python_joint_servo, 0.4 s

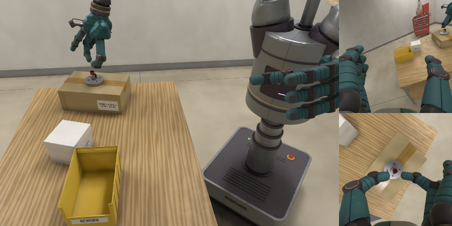R joints 61 34 22 94 137 -28 -86, 604 -753 212, 28 -14 -95, -33 -94 5, 33, tips 0 -33 208, 37 155 214, 0 29 211, -37 157 213. L joints 11 29 -12 133 -74 -64 75, 673 89 439, 65 -74 -18, -74 -56 -36, 202, tips 0 120 232, 37 -117 234, 0 -117 234, -37 -117 234. Torso joints 205. Camera 1273 207 767, -64 -47 -60, -60 80 2
right.servo_j([1.061, 0.588, 0.378, 1.640, 2.385, -0.486, -1.500])
right.gripper.move(0.033)
right.move_thumb(0.000, -0.033, 0.208)
right.move_index(0.037, 0.155, 0.214)
right.move_middle(0.000, 0.029, 0.211)
right.move_ring(-0.037, 0.157, 0.213)
left.servo_j([0.191, 0.499, -0.207, 2.327, -1.294, -1.118, 1.313])
left.gripper.move(0.202)
left.move_thumb(0.000, 0.120, 0.232)
left.move_index(0.037, -0.117, 0.234)
left.move_middle(0.000, -0.117, 0.234)
left.move_ring(-0.037, -0.117, 0.234)
torso.move(0.205)

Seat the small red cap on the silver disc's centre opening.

right.servo_j([1.122, 0.400, 0.388, 1.878, 2.382, -0.288, -1.467])
right.gripper.move(0.075)
right.move_thumb(0.000, -0.055, 0.232)
right.move_index(0.037, 0.164, 0.207)
right.move_middle(0.000, 0.052, 0.235)
right.move_ring(-0.037, 0.163, 0.207)
left.servo_j([0.189, 0.499, -0.206, 2.327, -1.290, -1.115, 1.313])
